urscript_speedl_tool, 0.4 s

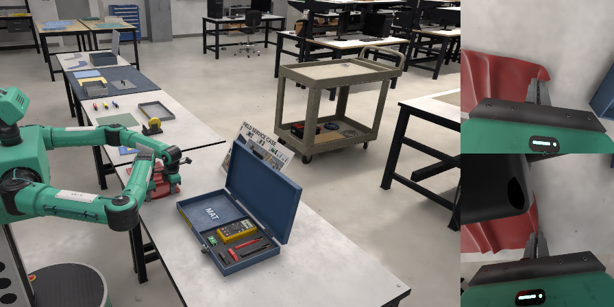R -364 929 1318, -5 99 9, 48 11 -87, 4. L -261 929 1379, -5 99 9, 48 11 -87, 4. Base. Camera 942, 1 46 89, 100 -2 0

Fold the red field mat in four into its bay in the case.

speedl(in_tool([-0.002, -0.009, -0.017, -0.06, 0.01, 0.00]), a=5) # right
rq_move(250) # right
speedl(in_tool([-0.002, -0.006, -0.018, -0.04, 0.00, 0.00]), a=5) # left
rq_move(249) # left
set_base([0.000, 0.000, 0.000])
